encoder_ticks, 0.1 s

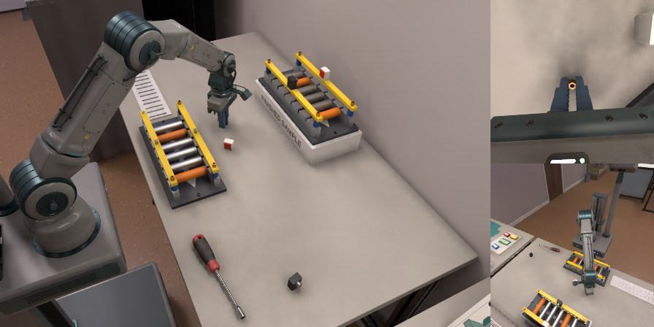R joints -14 42 16 90 -14 50 85, 579 230 12, 0 -1 -100, -77 -64 0, 9. Torso joints 478. Base. Camera 234 -697 843, 29 63 -72, 91 -41 1
1894,2530,2225,3070,1886,2614,3010,9,478,0,0,2048

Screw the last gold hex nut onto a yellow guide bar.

1900,2517,2236,3077,1881,2622,2982,0,478,0,0,2048
